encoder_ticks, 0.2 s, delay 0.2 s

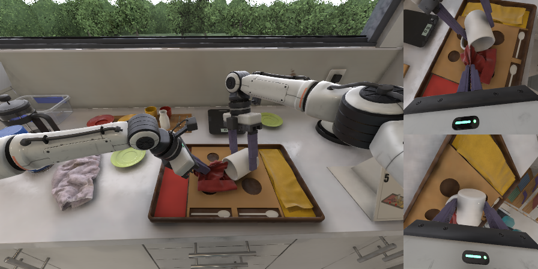R joints 95 12 -106 48 113 -106 99, 505 -164 56, -42 -10 -90, -81 -41 42, 77. L joints 82 31 -89 105 75 -54 10, 489 -32 49, 25 -52 -82, -91 -41 -2, 3. Torso joints 334. Base. Head -3 39. Camera 156 -5 465, 78 -4 -63, -5 -100 0
3123,2187,839,2590,3332,843,3170,77,2980,2406,1032,3248,2905,1437,2164,3,334,0,0,2048,2013,2491

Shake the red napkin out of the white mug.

3131,2197,823,2581,3305,835,3192,68,2990,2423,1025,3259,2918,1397,2165,0,334,0,0,2048,2013,2492
